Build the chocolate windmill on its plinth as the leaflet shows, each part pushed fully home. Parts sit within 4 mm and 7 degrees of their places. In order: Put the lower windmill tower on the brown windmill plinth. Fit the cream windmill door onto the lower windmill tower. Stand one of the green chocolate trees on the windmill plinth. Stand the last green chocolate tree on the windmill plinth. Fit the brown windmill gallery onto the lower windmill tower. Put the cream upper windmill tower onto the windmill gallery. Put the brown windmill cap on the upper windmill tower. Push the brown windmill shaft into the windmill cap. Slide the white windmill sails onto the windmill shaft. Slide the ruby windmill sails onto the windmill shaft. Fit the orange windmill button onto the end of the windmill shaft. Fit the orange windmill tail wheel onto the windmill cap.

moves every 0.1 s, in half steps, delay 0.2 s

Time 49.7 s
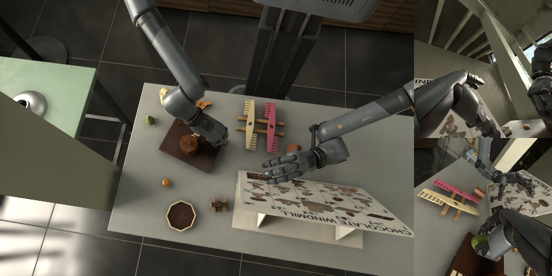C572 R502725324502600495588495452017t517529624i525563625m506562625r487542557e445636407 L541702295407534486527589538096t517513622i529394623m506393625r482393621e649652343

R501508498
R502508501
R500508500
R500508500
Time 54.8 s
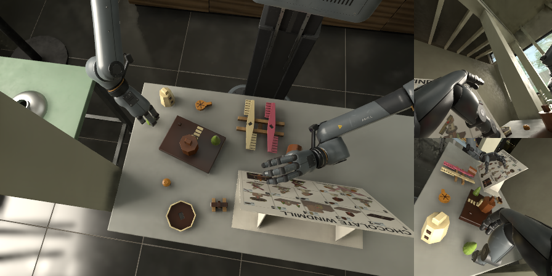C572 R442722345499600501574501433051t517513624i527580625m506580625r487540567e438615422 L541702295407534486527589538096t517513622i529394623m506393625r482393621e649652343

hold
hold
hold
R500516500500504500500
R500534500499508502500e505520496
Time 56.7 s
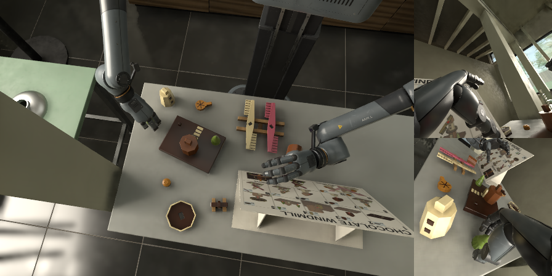C572 R442734345498600501570502428040t517519624i526575625m506575625r487540567e441624421 L541702295407534486527589538096t517513622i529394623m506393625r482393621e649652343

Rt500505500i499493500m500495500
Rt500505500i499493500m500495500
Rt500505500i499493500m500495500
Rt500505500i499493500m500495500
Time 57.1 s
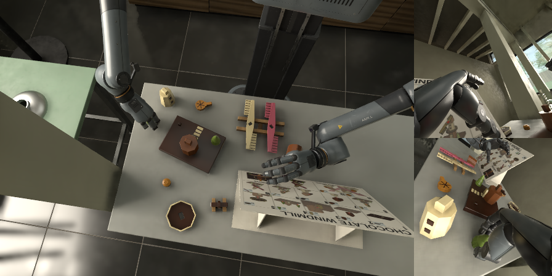C572 R442734345498600501570502428026t517525624i525566625m506568625r487540567e441624421 L541702295407534486527589538096t517513622i529394623m506393625r482393621e649652343

Rt500500499i500498500m500495500
Ri500499499m500495500
Rm500495500
Ri500499499m500494500
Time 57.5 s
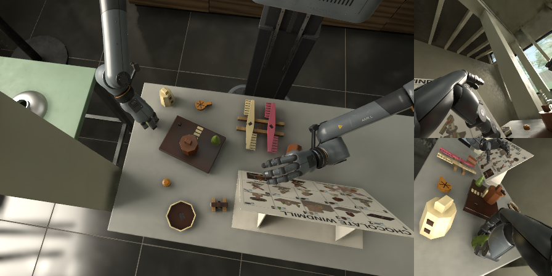C572 R442734345498600501570502428021t516525624i525563626m506563625r487540567e441624421 L541702295407534486527589538096t517513622i529394623m506393625r482393621e649652343

Rt501506499i500495499m500498499
Rt501511498i499493498m500497497r500500497
Ri500495499m500498498
R500498500500502500500t501511498i500495499m500497498r500500497
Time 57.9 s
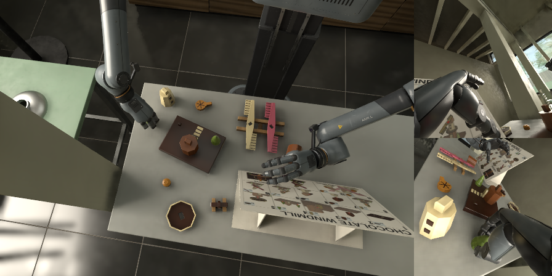C572 R442734345498600501570502428020t517525623i525561625m506560625r487540566e441624421 L541702295407534486527589538096t517513622i529394623m506393625r482393621e649652343

R502482497501504496500i500494499r500500497
R503466495504506491500m500496498r500500497
R507454490510512482500i499493498r500500497
R512448482516518470500r500500497
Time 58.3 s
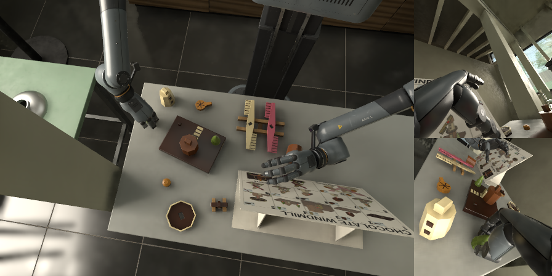C572 R443730344502600502568500426019t517526623i525561625m506561624r487540562e440622421 L541702295407534486527589538096t517513622i529394623m506393625r482393621e649652343

R516448472521526454500t501511497
R520450467524532444500t501512497i499492497m500495498r500501498
R521448466524528436500t501513497e502526465
R522444467517522432500r500501499e505534460
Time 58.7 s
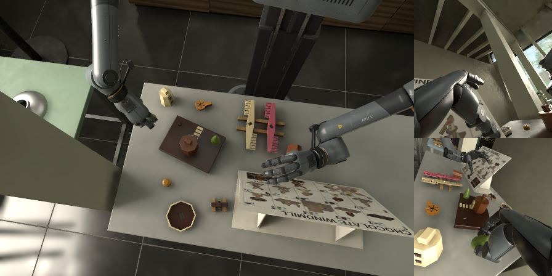C572 R446720340528595512554494416018t516526623i525561625m506561624r487540559e439622417 L541702295407534486527589537096t517513622i529394623m506393625r482393621e649652343

R521438466508512428500t502513497r500501499
R521438469496504427500r500501499
R522442471491498431500
R518452476490496440500e533558448
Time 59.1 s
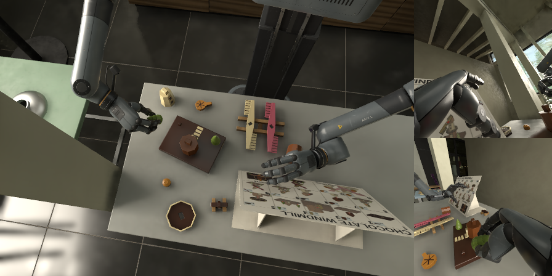C572 R452706333573567515536480409018t516527623i525561625m506561624r487542557e442631408 L541702295407534486527589538096t517513622i529394623m506393625r482393621e649652343

R516466484493496457500
R511480491495498472500
R505490496
hold
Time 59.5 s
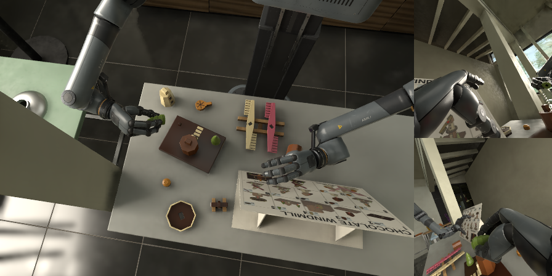C572 R457695328593533513526461412018t516527623i525561625m506561624r487542557e447640399 L541702295407534486527589538096t517513622i529394623m506393625r482393621e649652343

R502500501500500500500
hold
hold
hold
